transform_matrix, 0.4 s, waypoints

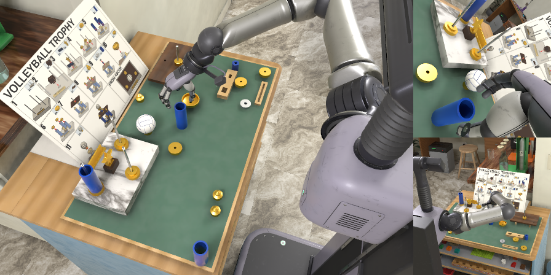R 493 -196 123, 0 0 -100, 81 58 0, 52, tips 12 7 105, 20 71 105, 5 71 105, -8 34 55. Base. Camera 207 372 866, 19 -53 -83, -94 -33 -1
matrix: -0.581 0.814 -0.003 0.493 0.814 0.581 0.004 -0.196 0.005 0.000 -1.000 0.123; gripper: 0.052; thumb: 0.012 0.007 0.105; index: 0.020 0.071 0.105; middle: 0.005 0.071 0.105; ring: -0.008 0.034 0.055
base: 0.000 0.000 0.000

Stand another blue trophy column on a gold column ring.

matrix: -0.590 0.807 0.003 0.493 0.807 0.590 0.003 -0.197 0.001 0.004 -1.000 0.095; thumb: 0.013 0.007 0.105
